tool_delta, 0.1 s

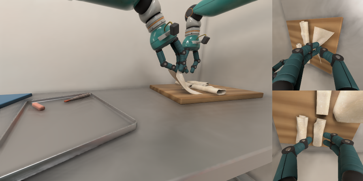R 251 9 521, 0 100 0, -93 0 -38, 29, tips 0 -24 146, 12 23 146, -12 23 146. L 146 0 391, 52 85 10, -83 53 -16, 0, tips 0 4 146, 12 -4 147, -12 -4 147. Base. Head -18 12. Camera 958, 0 21 98, 100 0 0

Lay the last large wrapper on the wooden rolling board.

R500500500500500500501t500500500i500500500m500501500 L500505503498500500500t500492496i500507497m500507497 B500500500
